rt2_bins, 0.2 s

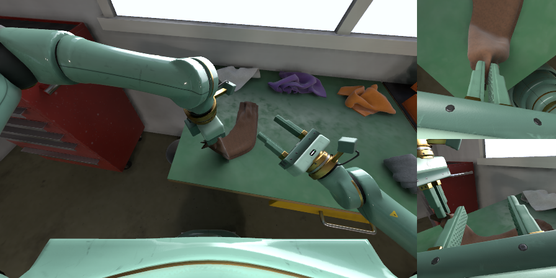R 409 -165 959, 73 68 5, 67 -73 16, 60. L 411 -8 908, 8 -18 -98, -89 -46 1, 7. Base. Head 0 57. Camera 169 0 1280, 54 0 -84, 0 -100 0

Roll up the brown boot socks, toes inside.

0 128 128 128 128 128 128 115 132 118 138 138 133 134 236 128 128 128 128 128
